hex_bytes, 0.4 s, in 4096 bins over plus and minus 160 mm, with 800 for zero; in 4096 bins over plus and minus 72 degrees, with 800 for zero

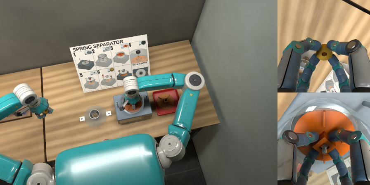R -43 1135 439, 0 100 0, -21 0 98, 26, tips 0 -20 122, 20 0 122, 0 20 121, -19 0 122. L -471 1046 359, 0 100 0, -99 0 17, 20, tips 0 16 122, 15 0 122, 0 -17 122, -18 0 122. Base. Camera 1246, -1 92 40, 100 1 0

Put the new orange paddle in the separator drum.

7FE80A772800800800CBD800800800800800800800800800800800800800800800800800800F528008008008027F380D8008008008007F3800800800800
